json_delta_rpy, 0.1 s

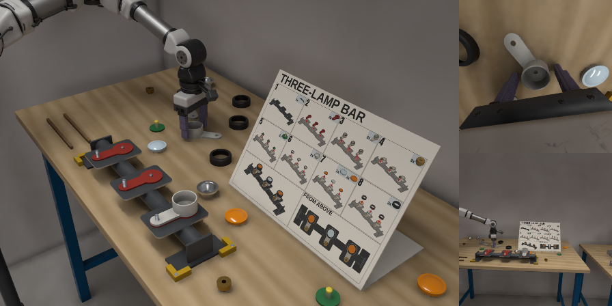R 703 -229 20, -1 0 -100, -95 -31 1, 72. Base. Camera 67 -1261 711, 50 68 -54, 80 -60 -1

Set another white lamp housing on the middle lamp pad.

{"arm": {"position": {"x": 0.0, "y": 0.0, "z": -0.4}, "grip": 0.29}}
